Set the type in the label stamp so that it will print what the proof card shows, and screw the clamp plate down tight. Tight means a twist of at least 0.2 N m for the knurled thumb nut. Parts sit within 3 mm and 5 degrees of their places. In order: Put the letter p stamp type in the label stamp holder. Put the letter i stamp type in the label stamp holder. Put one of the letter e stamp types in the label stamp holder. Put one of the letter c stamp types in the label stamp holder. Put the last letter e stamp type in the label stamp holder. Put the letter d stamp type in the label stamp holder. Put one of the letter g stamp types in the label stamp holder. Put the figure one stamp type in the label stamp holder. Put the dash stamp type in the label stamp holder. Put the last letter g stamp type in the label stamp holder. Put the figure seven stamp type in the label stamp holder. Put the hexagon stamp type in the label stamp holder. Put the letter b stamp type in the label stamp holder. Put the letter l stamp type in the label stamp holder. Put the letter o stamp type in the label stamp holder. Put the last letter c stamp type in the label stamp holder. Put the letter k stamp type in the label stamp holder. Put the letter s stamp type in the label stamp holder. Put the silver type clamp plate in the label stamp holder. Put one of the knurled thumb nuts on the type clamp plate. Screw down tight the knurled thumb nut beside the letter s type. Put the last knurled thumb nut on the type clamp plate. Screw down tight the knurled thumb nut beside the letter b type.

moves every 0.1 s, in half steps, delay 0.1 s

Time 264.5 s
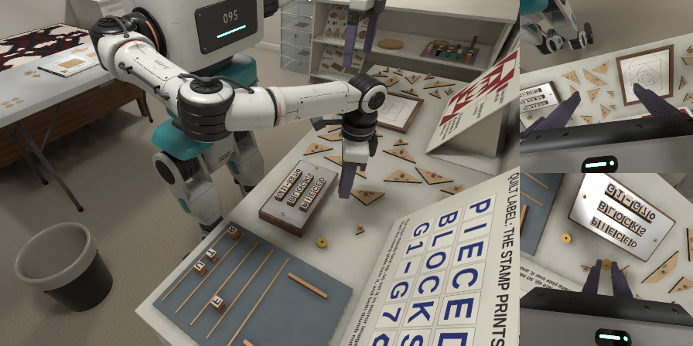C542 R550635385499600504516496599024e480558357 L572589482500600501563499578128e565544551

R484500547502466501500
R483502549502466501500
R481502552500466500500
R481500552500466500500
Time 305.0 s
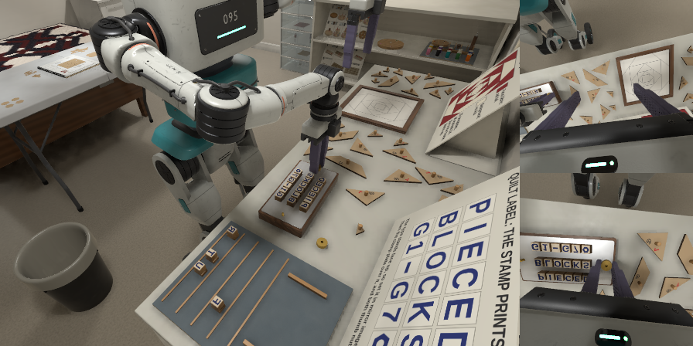C542 R539643415502600504569496572025e485564363 L572589482500600501563499578128e565544551

R499502502500590500500
R500502500500590500500
R502502501500590500500
R502502501500590500500
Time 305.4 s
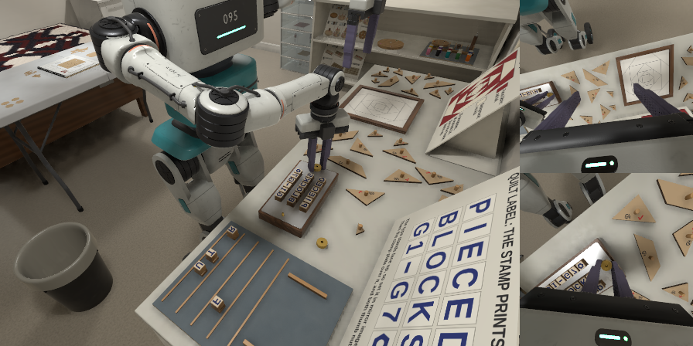C542 R540643414504600502599496511025e484566363 L572589482500600501563499578128e565544551

R502502501501590498500
R502502501501592498500
R502502501500592500500
R502502501500590500500
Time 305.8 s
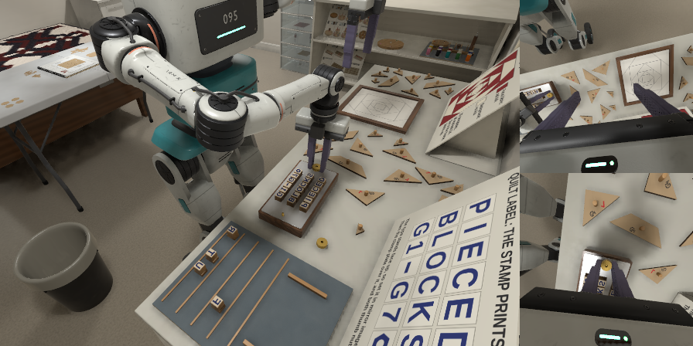C542 R540643413504600499583496445025e484568363 L572589482500600501563499578128e565544551

R502502501501590498500e493520503
R502502501501592498500
R500502500500592500500
R500502500500590500500
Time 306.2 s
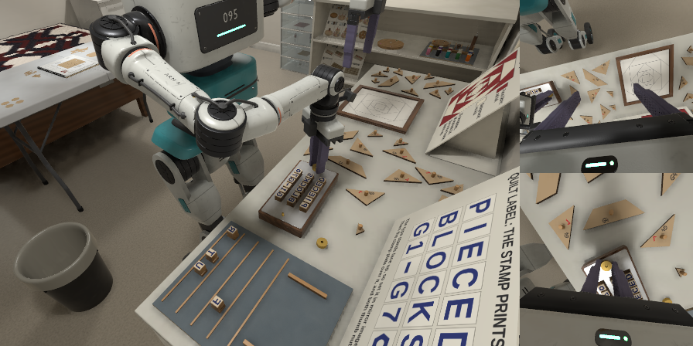C542 R539643412503600497529496404025e483572363 L572589481501600501563499578128e565544551

R502502501500590500500
R502502501500592500500
R500502500500592500500
R500502500500590500500
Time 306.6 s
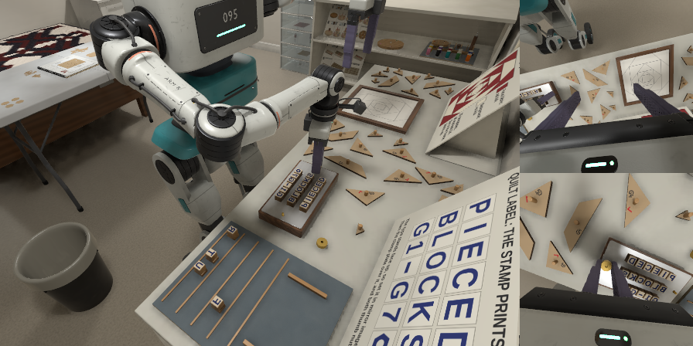C542 R538643412500600495460496408023e482575364 L572589482500600501563499578128e565544551

R500500500500592500500
R500500500500592500500
R500500500500588500500
R500500500500574500500
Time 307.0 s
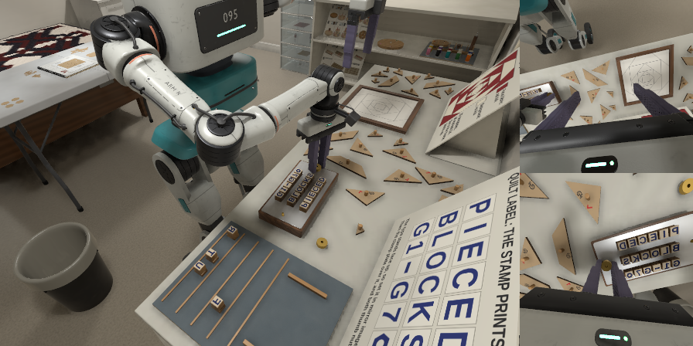C542 R537643413497600496411496455023e481579365 L572589482500600501563499578128e564544551

R499500502500554500500
R500500500500530500500
R500500500
hold
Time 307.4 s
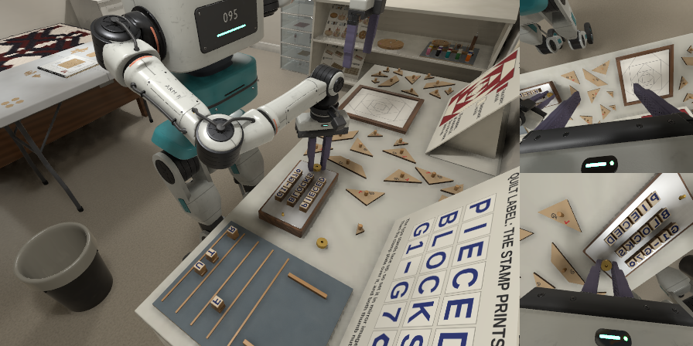C542 R537643414496600498400496493024e481581366 L572589482500600501563499578128e565544551

hold
R500500500500508500500
R500500500500516500500
R500500500500526500500
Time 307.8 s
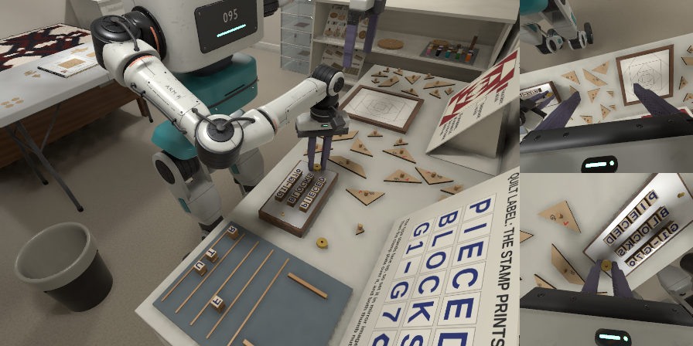C542 R537643414496600498400496496025e480581366 L572589482500600501563499578128e565544551

R500502500500532500500
R500502500500534500500
R500502500500536500500
R500500500500536500500
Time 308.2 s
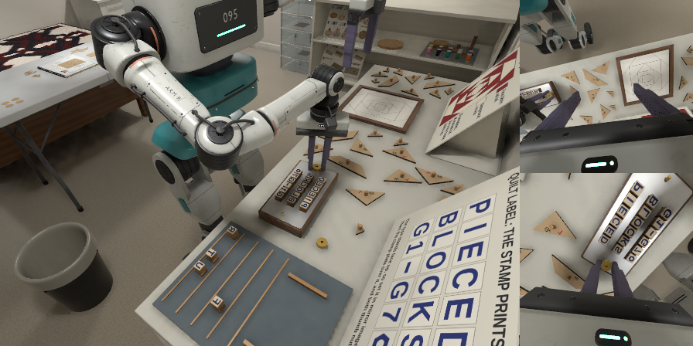C542 R537643414496600499402496518025e480583367 L572589482500600501563499578128e565544551

R500500500500532500500
R500500500500526500500
R500500500500518500500
R500500500500510500500
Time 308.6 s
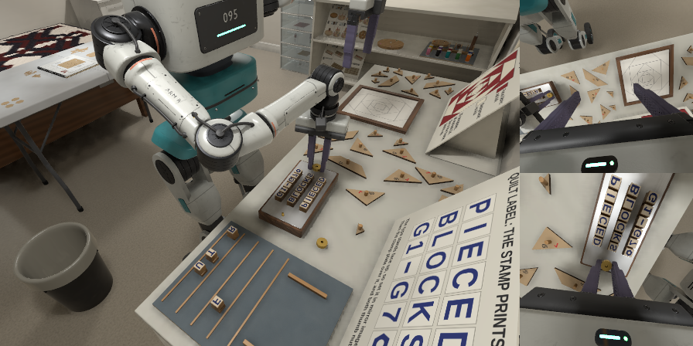C542 R537643414496600500409496541024e480584368 L572589482500600501563499578128e565544551

hold
hold
R500500500500498500514
R500500500500498500509
hold
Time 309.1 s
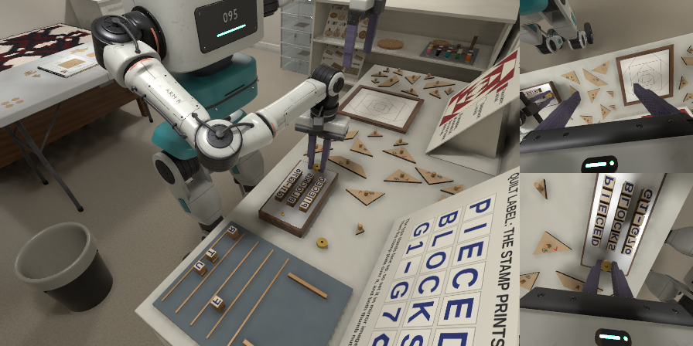C542 R537643414496600500411496545024e480585368 L572589482500600501563499578128e565544551

hold
hold
hold
hold
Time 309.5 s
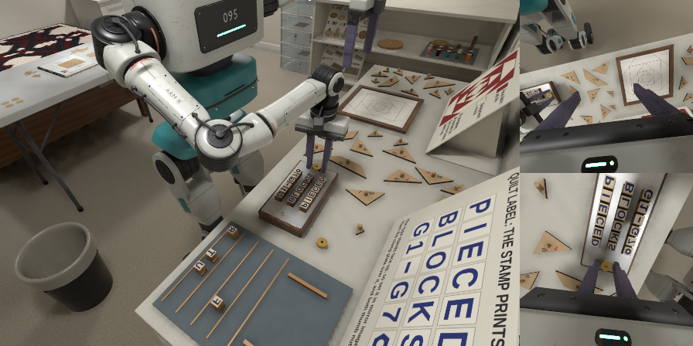C542 R537643414496600500411496545033e480585368 L572589482500600501563499578128e565544551

hold
R500490500
R500482500
R500476500
R500472500
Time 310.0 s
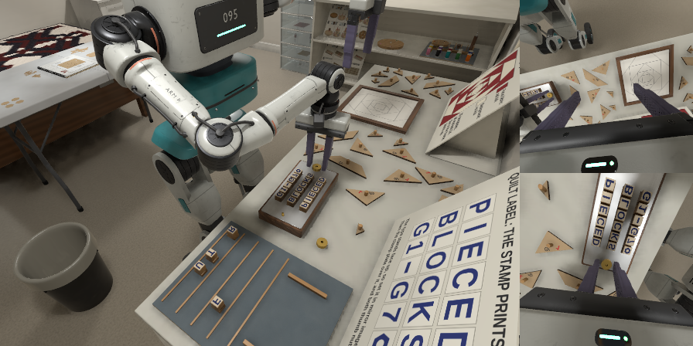C542 R537640414496600500411496545033e480584368 L572589482500600501563499578128e565544551

R498472499500492500500
R501478496500484500500
R501488491500474500500
R501496488500466500500
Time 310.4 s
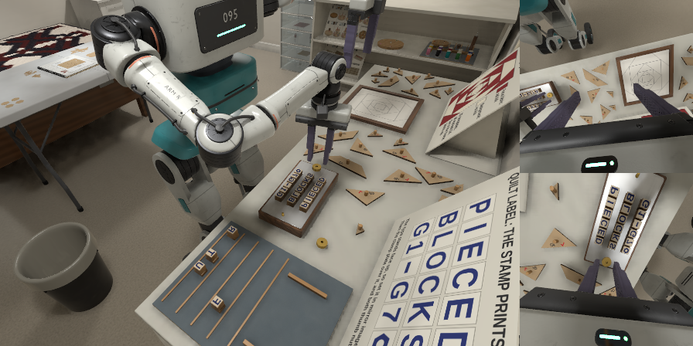C542 R537635413496600500407496537033e481581367 L572589482500600501563499578128e565544551

R499500484500464500500
R498502482500464500500
R498502479500464500500
R497500476499464502500
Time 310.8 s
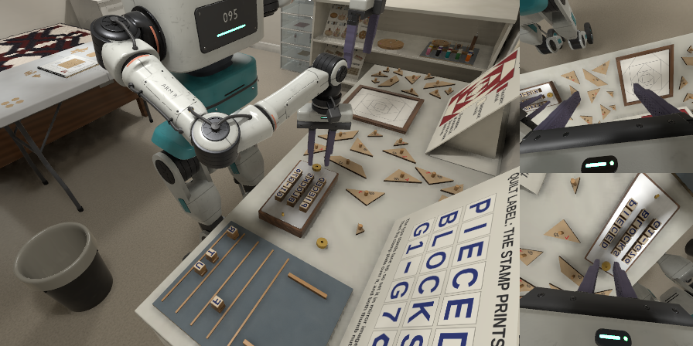C542 R537635409496600499401496510033e480579364 L572589482500600501563499578128e565544551

R498498474500464500500
R499500470500464500500
R497502466500464500500
R497502466500464500500
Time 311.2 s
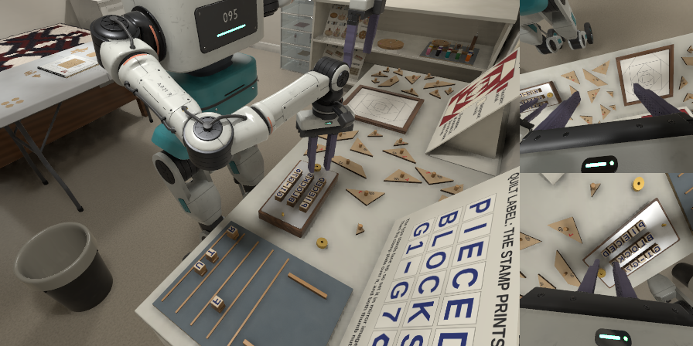C542 R536635403496600497402496481033e478576360 L572589482500600501563499578128e565544551

R498500464500464500500
R498500462500464500500
R498500462500464500500
R497500459500464500500
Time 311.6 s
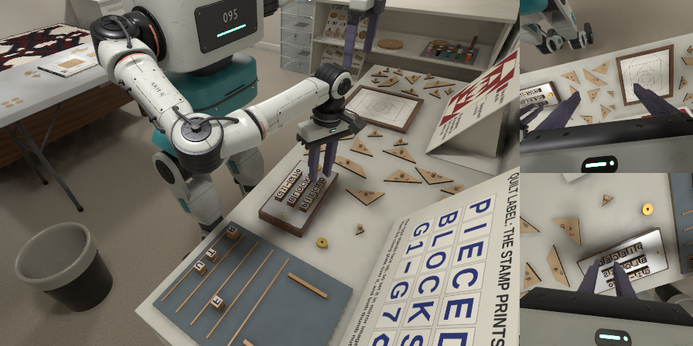C542 R536635394497600497411496455033e474574356 L572589482500600501563499578128e564544551

R497500459500464500500
R499500460500464500500
R497498459500464500500
R495498458500464500500
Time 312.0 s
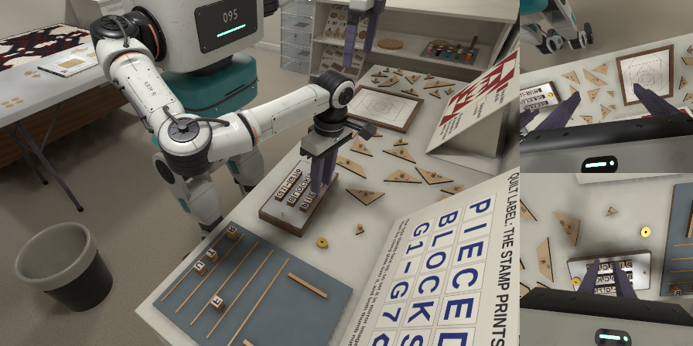C542 R536635385498600496427496431033e470572352 L572589482500600501563499578128e564544551

R495500458500462500500
R499500460500462500500
R500498458500464500500
R499498460500464500500
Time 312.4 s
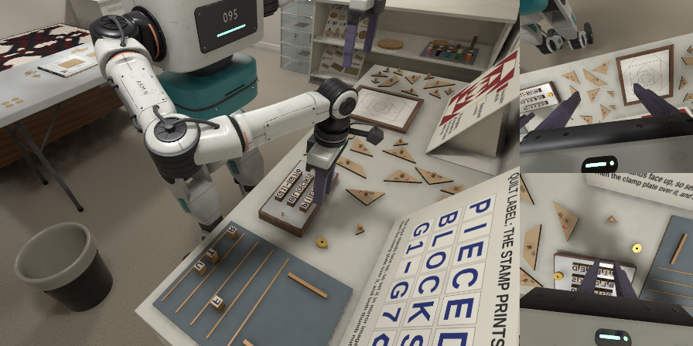C542 R535635375499600496450496414033e466570349 L572589482500600501563499578128e564544551

R496500463498464499500
R495502465498464499500
R497500466500464500500
R500500466500464500500
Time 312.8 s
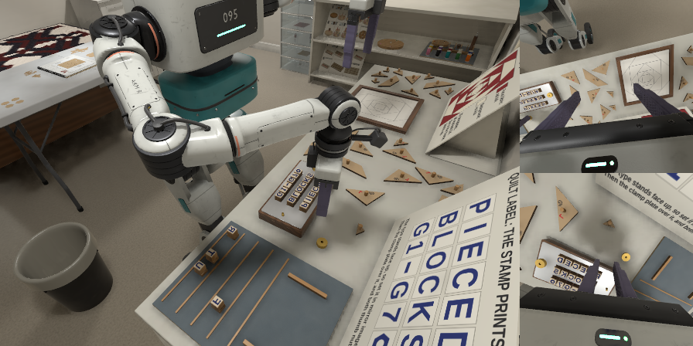C542 R535635367501600496476496403033e463568346 L572589482500600501563499578128e564544551

R500500468500464500500
R499500470500464500500
R501500471500464500500
R498500474500464500500
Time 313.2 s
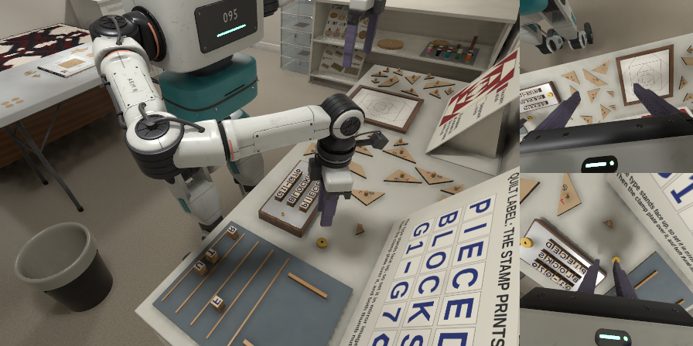C542 R535635359502600496508496400033e461566345 L572589482500600501563499578128e564544551

R499500477500464500500
R498500482500462500500
R499500484498462499500
R498500486498466499500
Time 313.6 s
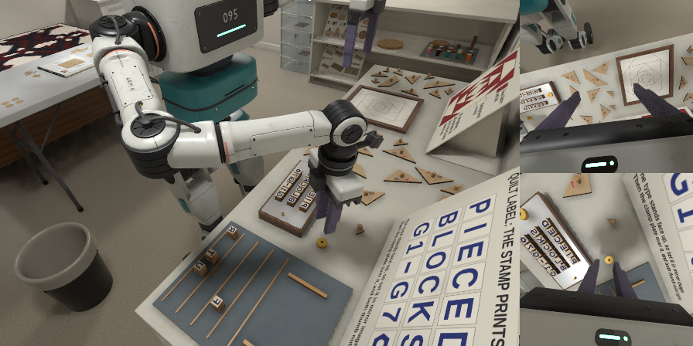C542 R535635355503600497533496406033e461565344 L572589482500600501563499578128e565544551

R498506489500472500500
R499514494500480500500
R498526499500490500500
R500534500
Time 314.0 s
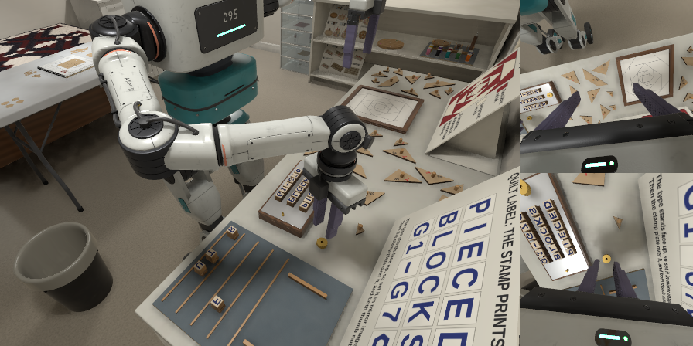C542 R535637353504600498550496414033e460565344 L572589482500600501563499578128e565544551

R500536503
R499534502
R500528500
R500520500
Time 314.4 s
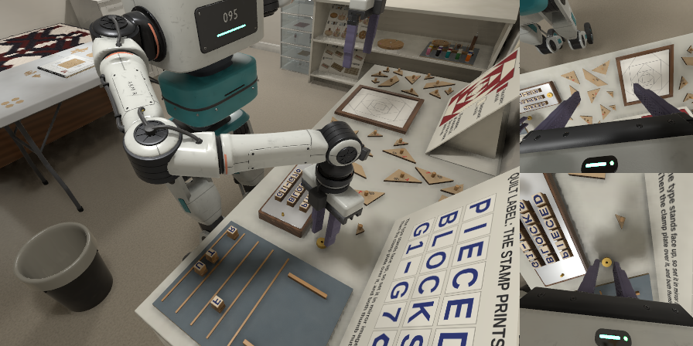C542 R535645353504600498550496414033e460569345 L572589482500600501563499578128e565544551

R500510500
hold
hold
R501502498
R501506498
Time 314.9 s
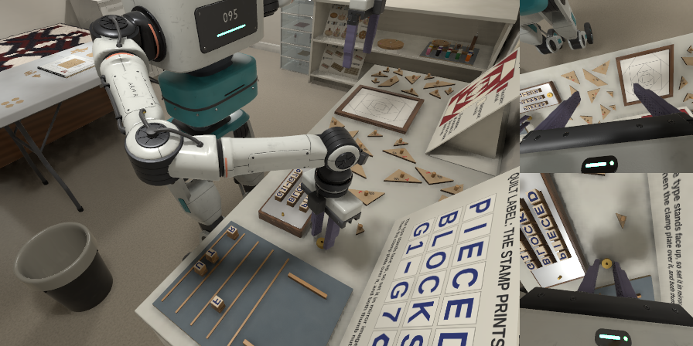C542 R535647353504600498550496414033e460570345 L572589482500600501563499578128e565544551

R501512498
R501516498
R503514500
R502510501
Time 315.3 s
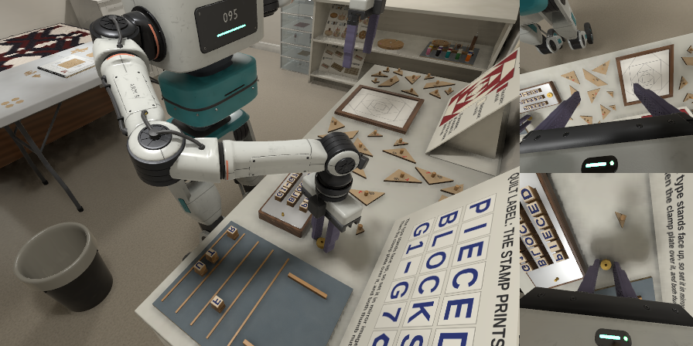C542 R535649353504600498550496414033e460571345 L572589482500600501563499578128e565544551

hold
hold
R501500498500500500482
hold
hold
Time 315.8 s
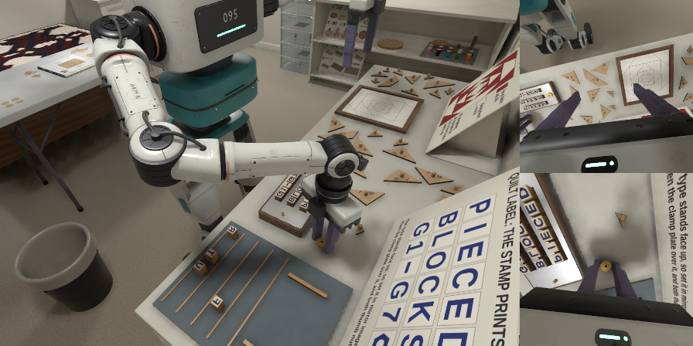C542 R536650353504600498550496414033e460572346 L572589482500600501563499578128e565544551

hold
hold
hold
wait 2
R500484500
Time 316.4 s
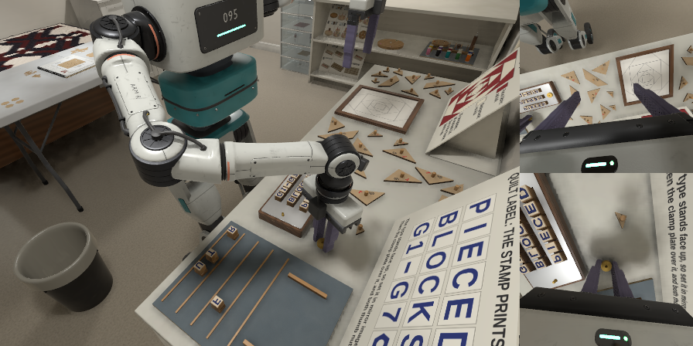C542 R536650353504600498550496414025e461572346 L572589482500600501563499578128e565544551

R499468502
R497452500
R498444499499498502500
R500450500499492502500
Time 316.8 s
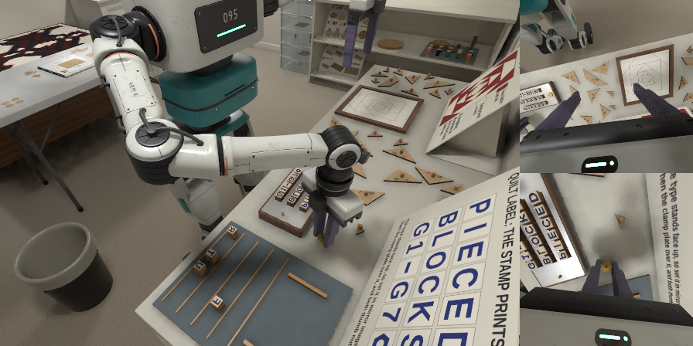C542 R535644353504600497550496414025e460569345 L572589482500600501563499578128e565544551

R499466502500484500500
R497482500502474501500
R496494502502466501500
R497500505500464500500
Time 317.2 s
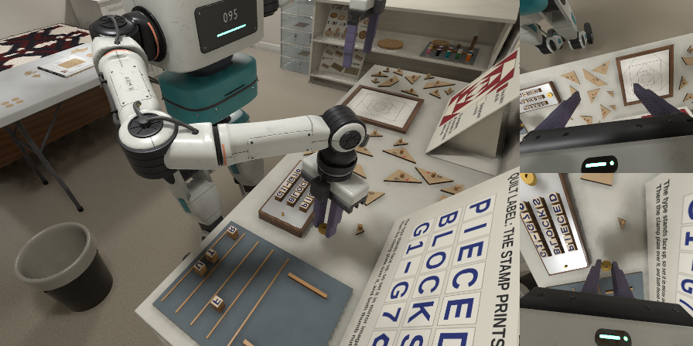C542 R535636353504600498561496421025e460565344 L572589482500600501563499578128e565544551

R494500505500462500500
R491500506500462500500
R491500509500464500500
R491500509500464500500
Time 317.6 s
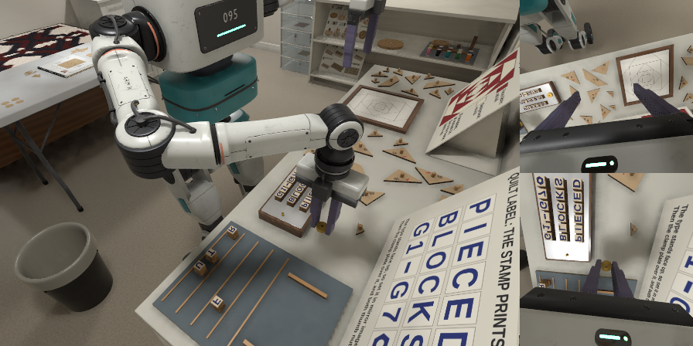C542 R534636355504600499583496444025e458564343 L572589482500600501563499578128e565544551

R490500508500464500500
R489500509500462500500
R489500509502462501500
R488500511502464501500
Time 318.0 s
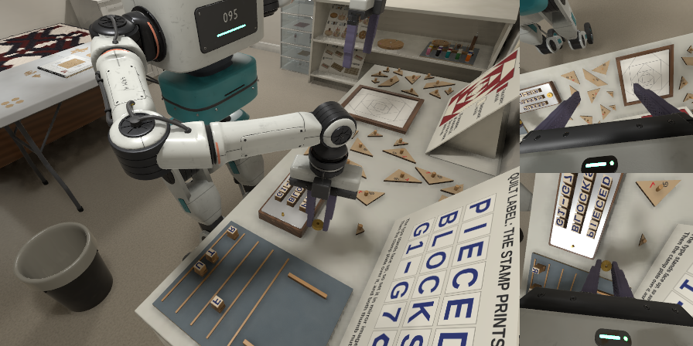C542 R532636357505600500594495467025e457564342 L572589482500600501563499578128e565544551

R486500510500464500500
R486500510500464500500
R484500509500464500500
R485500511500462500500
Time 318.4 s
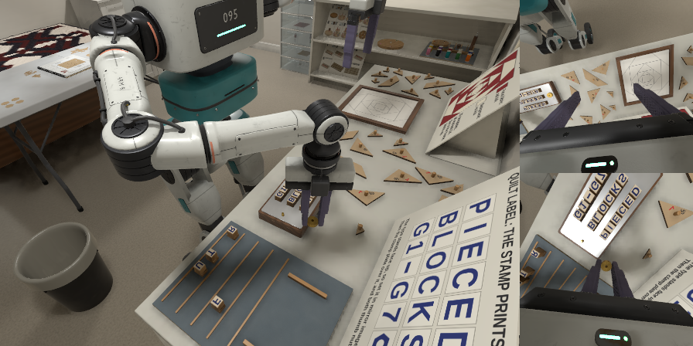C542 R529636360504600502600496495025e455564341 L572589482500600501563499578128e565544551

R485500514500462500500
R485500511499464502500
R486500510499464502500
R485500511502464501500
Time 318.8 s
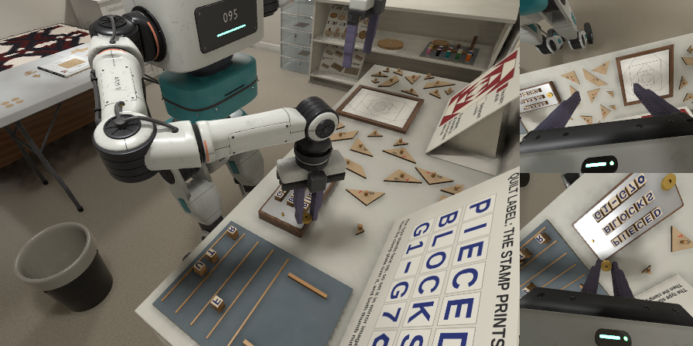C542 R525636363503600502596496527025e452563340 L572589482500600501563499578128e565544551

R485500511502464501500
R485500511500464500500
R486500510500462500500
R486500510500462500500
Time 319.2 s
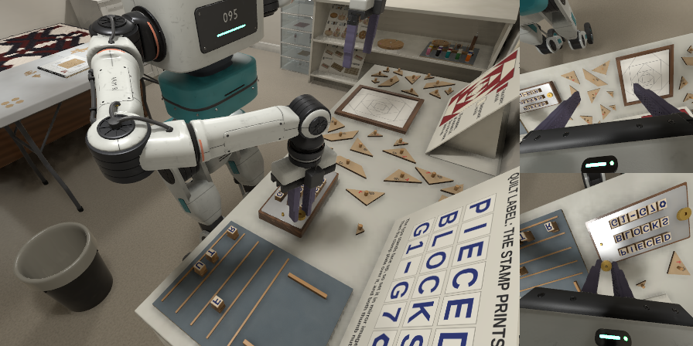C542 R522636366503600504586496550025e450563339 L572589482500600501563499578128e565544551

R488500511500464500500
R488498511500464500500
R486498510500464500500
R487500508500464500500
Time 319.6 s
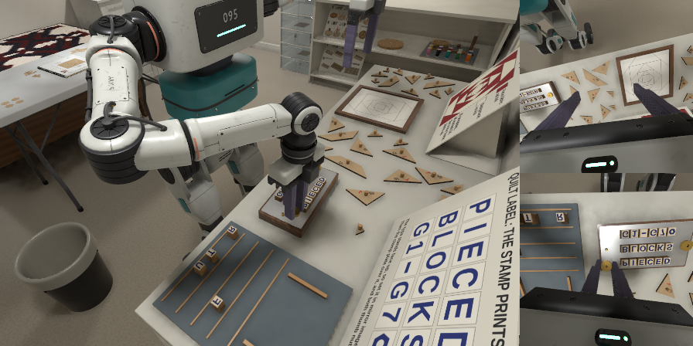C542 R519636368502600504568496573025e448563339 L572589482500600501563499578128e565544551

R487500508502462501500
R487498508502462501500
R487500508500464500500
R490500508500464500500
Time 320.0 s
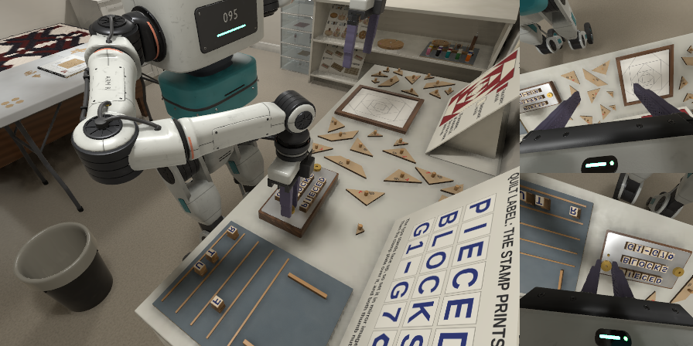C542 R515636371500600505541495591025e446562338 L572589482500600501563499578128e565544551

R491500506500464500500
R493500507500464500500
R494500505500464500500
R495500504500462500500
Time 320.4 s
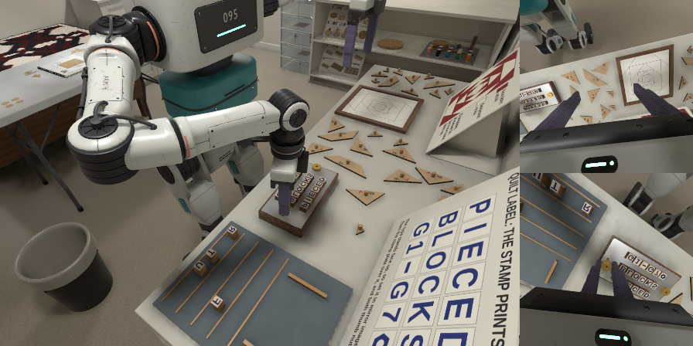C542 R513636372499600505517496598025e445562338 L572589482500600501563499578128e565544551

R495502504500464500500
R496504502500472500500
R497508500500480500500
R499512502500490500500
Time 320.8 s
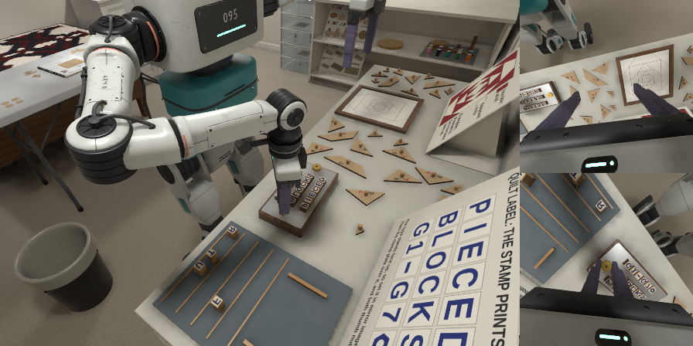C542 R511636373498600504491496599025e445561338 L572589482500600501563499578128e565544551

R500514500
R500512500
R500510500500500500500
hold
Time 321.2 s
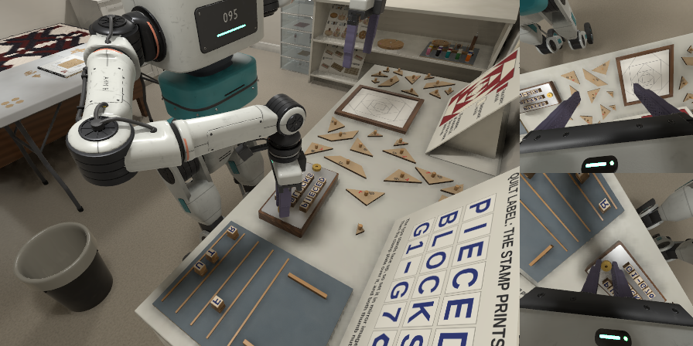C542 R511639373498600504486496599025e445563338 L572589482500600501563499578128e565544551

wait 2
R500500500
R500502500
R500504500
R500506500
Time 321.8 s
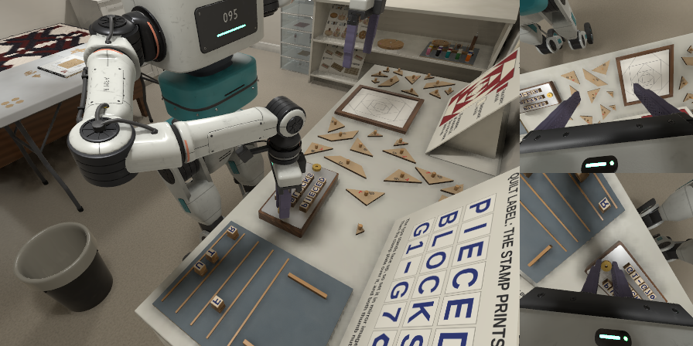C542 R511640373498600504486496599025e445563338 L572589482500600501563499578128e565544551

R500506500
R500506500
R500506500
hold
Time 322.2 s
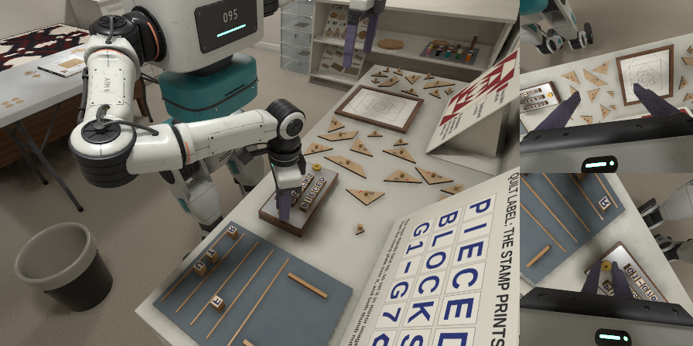C542 R511642373498600504486496599025e445564338 L572589482500600501563499578128e565544551

hold
R502502501500522500500
R502502501500546500500
R500502500500570500500
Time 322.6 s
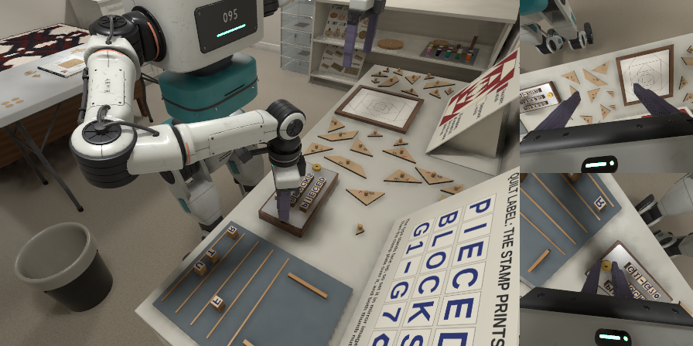C542 R511642373498600504498496600025e445564338 L572589482500600501563499578128e565544551

R499502502500590500500
R499502502500600500500
R499502502500602500500
R500502503500600500500
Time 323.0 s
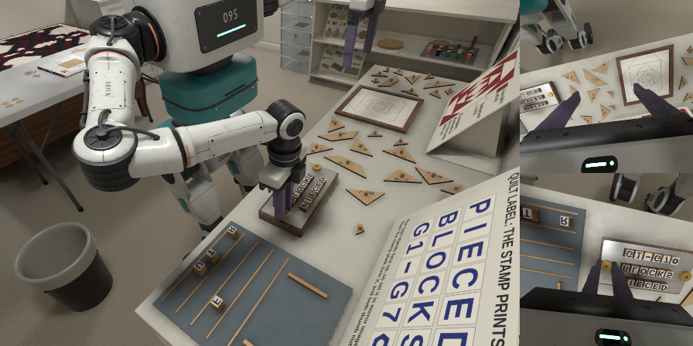C542 R513642373501600504562496578023e445566338 L572589482500600501563499578128e565544551

R500502503500600500500
R500502503500600500500
R500502503500600500500
R500502503501602498500e497506500
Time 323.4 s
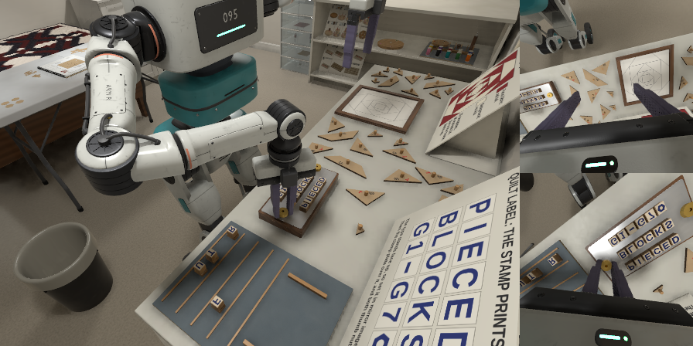C542 R513642372504600502599496512023e444569339 L572589481500600501563499578128e565544551

R500502503501602498500
R502502501501600498500
R502502501501600498500
R502502501500600500500
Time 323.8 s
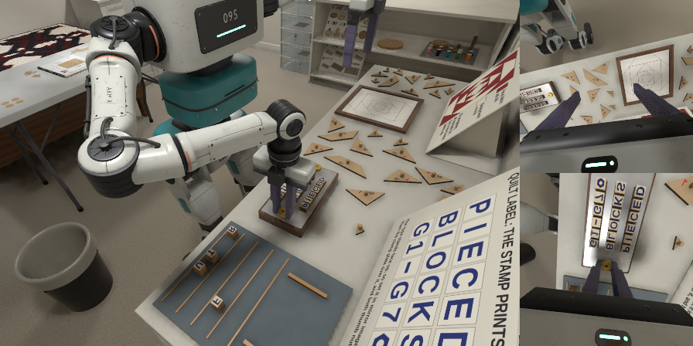C542 R513642371504600499579496439023e444571339 L572589482500600501563499578128e565544551

R502500501500600500500
R502500501501602498500
R502500501501602498500
R503500500500600500500
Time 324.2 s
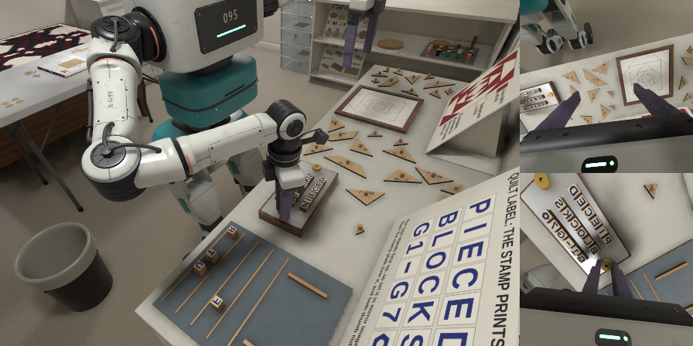C542 R512642370502600496503496400023e444575341 L572589482500600501563499578128e565544551

R503500500500600500500
R501500498500602497500
R503500500498602499500
R501500498500600500500
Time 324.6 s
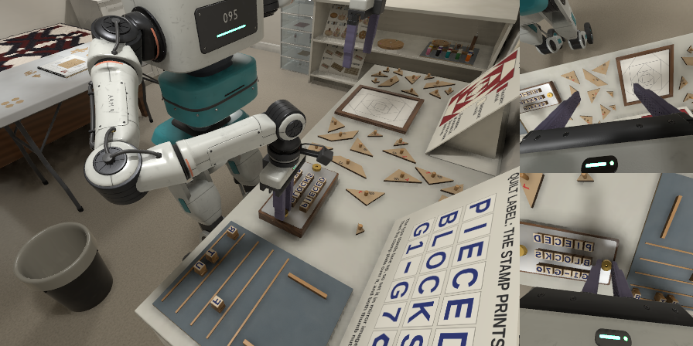C542 R511642370499600496439496421023e443577341 L572589482500600501563499578128e565544551

R503500500500600500500
R501500498500600500500
R500500500498602499500
R500500500498602499500
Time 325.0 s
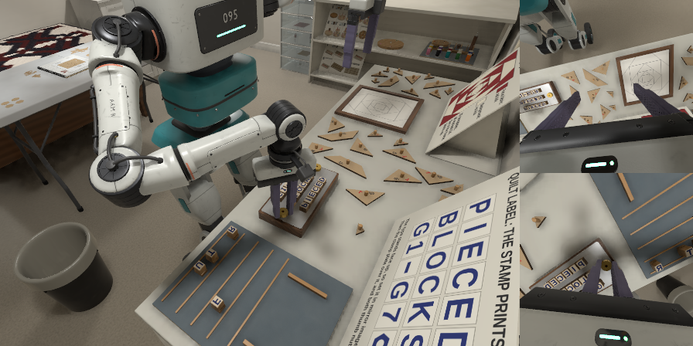C542 R510642371496600498401496485023e443581343 L572589482500600501563499578128e565544551

R500500500500600500500
R500500500500600500500
R500500500500598500500e498512506
R500500500500578500500
